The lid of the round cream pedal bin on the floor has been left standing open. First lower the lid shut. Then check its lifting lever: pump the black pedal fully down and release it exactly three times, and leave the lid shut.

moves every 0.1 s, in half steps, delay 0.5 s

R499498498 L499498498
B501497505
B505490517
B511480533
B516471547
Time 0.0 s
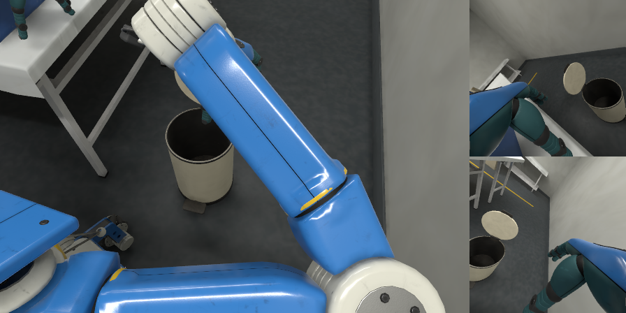C557 R504599342499600500561500580096t515488623i521606624m504606625e537580259 L403607405501600501441502420096t515512623i521394624m504394625e306556368

B519464559
L506494495 B521461566
B523460569
B522462565
B519466558
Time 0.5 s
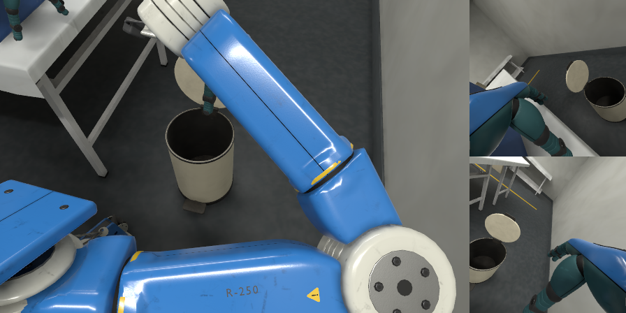C557 R505599350500600500553500585096t515488623i521606624m504606625e546580271 L399608404502600501448501415096t515512623i521394624m504394625e306556359

B515472547
B510481532
B505491516
hold
hold
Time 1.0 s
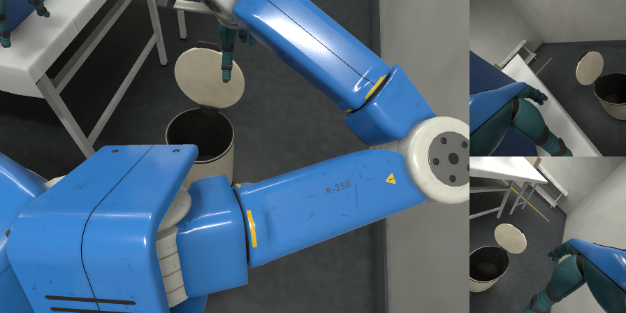C557 R508599372499600500531501595096t515488623i521606624m504606625e565580305 L392607399501600501470501405096t515512623i521394624m504394625e312556333

hold
hold
hold
hold
hold
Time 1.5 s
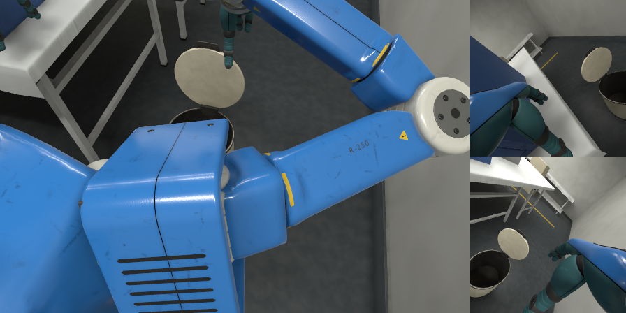C557 R506599378499600500526500597096t515488623i521606624m504606625e568580314 L389607398501600501476501403096t515512623i521394624m504394625e314556327

hold
hold
R500502497
R500506497e500510500 L500496497e500506500
R500512497e498516501 Le500514500
R500516500e500520503 Le502518499
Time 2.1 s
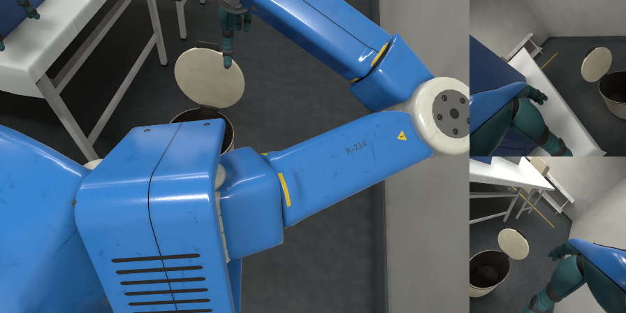C557 R507599378499600500526500597096t515488623i521606624m504606625e569580314 L390607398501600501476501403096t515512623i521394624m504394625e314556327

R500520500e498524501 L500496500e503520500
R500524497e500528500 Le503524500
R500528497e500532500 Le503526500
R500532497e500536500 Le503528500
R500534500e498538501 Le504528502
R500538500e498542501 Le504530502
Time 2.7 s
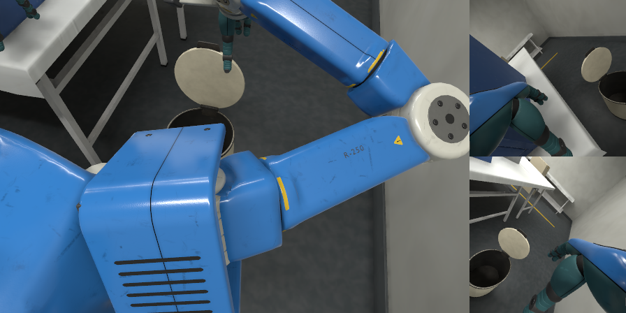C557 R507603378499600500526500597096t515488623i521606624m504606625e568584314 L390607397501600501476501403096t515512623i521394624m504394625e314560327

R500540500e500542500 Le506528501
R500542497e500544500 Le506528501
R500542497e502544499 L500496497e507526502
R500544497e502544499 Le508526501
R500544497e500544500 Le508526501
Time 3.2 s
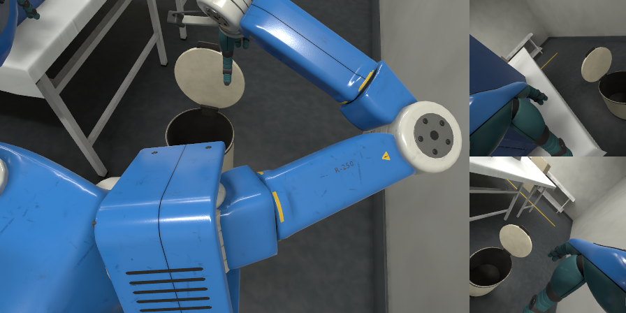C557 R507611378499600500526500597096t515488623i521606624m504606625e568594314 L390607397501600501476501403096t515512623i521394624m504394625e314568327

R500544497e500546500 Le508526501
R499540498e500542500 Le508524501
R500538500e500540500 Le508524501
R502536499e500540500 Le510522500
R502534499e498540501 Le510522500
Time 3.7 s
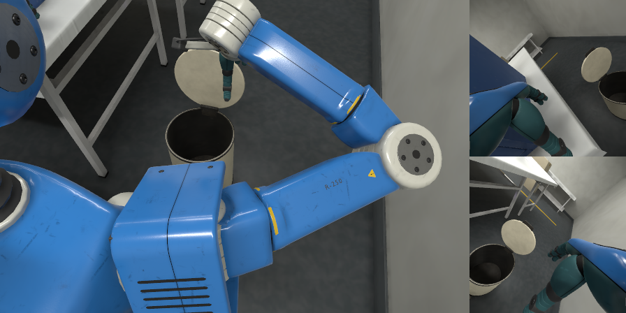C557 R507623378499600500526500597096t515488623i521606624m504606625e569605313 L390607397501600501476501403096t515512623i521394624m504394625e316575327

R500530497e500538503 Le510522500
R499524498e500532503 L499498498e510518500
R499520498e498526501 Le507514499
R500516500e500520500 Le506510498
R502512499e500514500 L502500499
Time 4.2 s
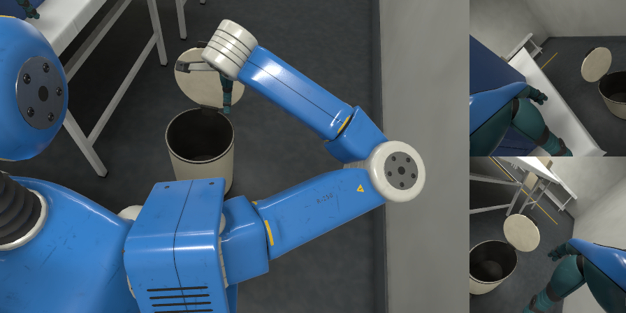C557 R507634378499600500526500597096t515488623i521606624m504606625e569616313 L390607397501600501476501403096t515512623i521394624m504394625e318582327

R500508497e500510500
hold
hold
hold
R500500500 L499498498
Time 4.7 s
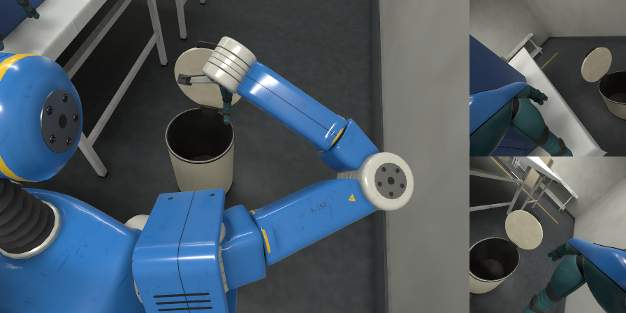C557 R507641378499600500526500597096t515488623i521606624m504606625e568622314 L390607397501600501476501403096t515512623i521394624m504394625e320585326

R500504500e500508500 Le501504502
R502512499e500514500 Le504508502
R500518497e500522500 Le507510499
R500524497e500526500 Le509512498
R499528498e500532500 L500494497e512516499
R500532500e500536500 Le513518500
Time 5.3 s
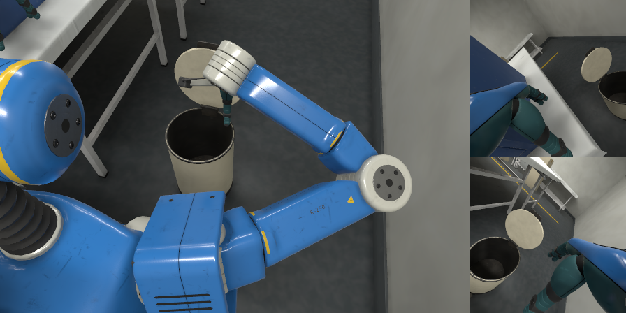C557 R507642378499600500526500597096t515488623i521606624m504606625e568623314 L390607398501600501476501403096t515512623i521394624m504394625e320586327

R502536499e500540500 Le514520499
R502538499e500542500 Le516520498
R500542497e500546500 Le517522499
R500540500e498544501 Le517520499
R499540498e498542501 Le517520499
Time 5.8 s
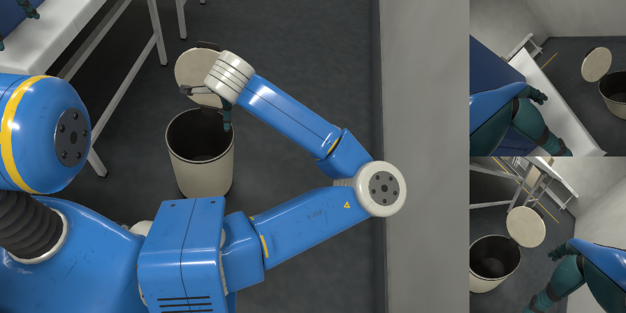C557 R507648377499600500526500597096t515488623i521606624m504606625e568630314 L390607397501600501476501403096t515512623i521394624m504394625e322590326

R499538498e500540500 Le517518499
R500534497e500536500 Le516518498
R502528499e500532500 L502498499e514516499
R500524500e500528500 Le513514500
R500518500e501520502
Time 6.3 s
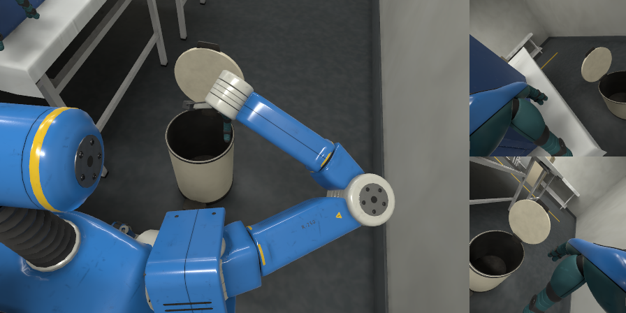C557 R507659378499600500526500597096t515488623i521606624m504606625e568642314 L390607397501600501476501403096t515512623i521394624m504394625e326595326

R499512498e500514500 L500500497
Re501506502
hold
hold
R504488515502500506500t500503501i500497501m500496500
